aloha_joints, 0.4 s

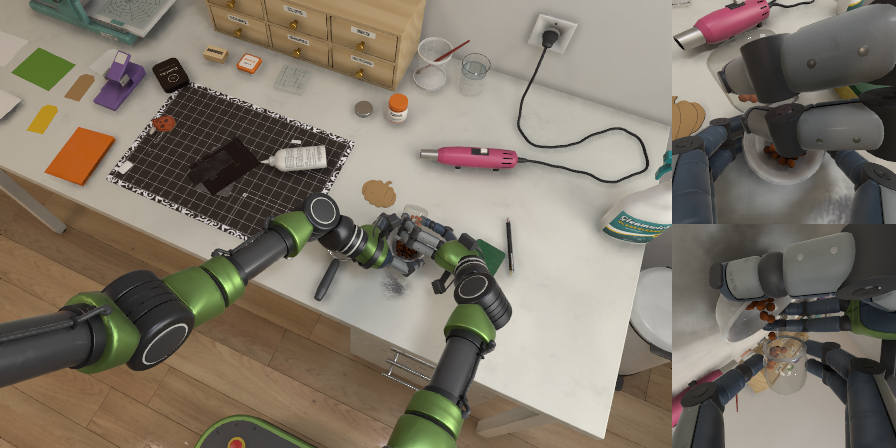R joints 5 16 61 45 -35 -127, 688 -100 75, 43 87 -26, -64 49 59, 41, tips 0 -29 145, 12 29 146, -12 30 146. L joints -18 27 44 65 -62 22, 661 -98 24, 59 -47 -66, -62 -79 0, 72, tips 0 46 145, 12 -45 146, -12 -41 146. Torso joints 646. Camera 232 -162 954, 39 21 -90, 43 -90 -2
[-0.312, 0.472, 0.759, 1.142, -1.083, 0.379, 0.57, 0.000, 0.046, 0.145, 0.012, -0.045, 0.146, -0.012, -0.041, 0.146, 0.081, 0.280, 1.067, 0.791, -0.606, -2.225, 0.33, 0.000, -0.029, 0.145, 0.012, 0.029, 0.146, -0.012, 0.030, 0.146, 0.646]

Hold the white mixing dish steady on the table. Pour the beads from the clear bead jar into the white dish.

[-0.312, 0.474, 0.756, 1.144, -1.083, 0.378, 0.45, 0.000, 0.035, 0.144, 0.012, -0.036, 0.146, -0.012, -0.033, 0.145, 0.096, 0.253, 1.037, 1.150, -0.523, -2.651, 0.21, 0.000, -0.020, 0.143, 0.012, 0.022, 0.145, -0.012, 0.021, 0.145, 0.646]
